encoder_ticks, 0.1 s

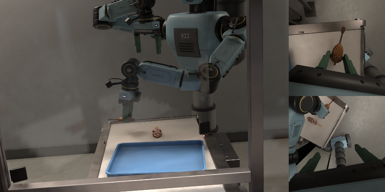R joints 105 20 -77 111 110 -101 95, 325 -29 302, 0 0 -100, 0 -100 0, 110. L joints 59 9 -58 77 54 -95 -9, 514 8 59, 8 -15 -98, -89 -46 0, 41. Torso joints 354. Camera 1508 1161 547, -67 -70 -26, -71 70 -8
3246,2272,1170,3306,3302,896,3124,110,2723,2145,1391,2919,2664,962,1949,41,354

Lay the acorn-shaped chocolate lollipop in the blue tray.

3246,2271,1170,3306,3302,896,3124,110,2722,2185,1419,2904,2655,966,1986,35,354
